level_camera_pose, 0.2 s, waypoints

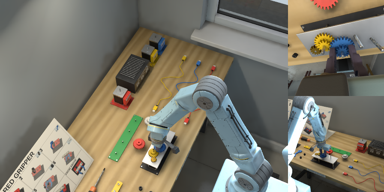R 10 1520 800, -1 100 1, 44 0 90, 26. Camera 1603, -3 81 58, 100 4 0
R502880450499600501544500590026

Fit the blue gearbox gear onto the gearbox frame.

R502880449498600501543500590033
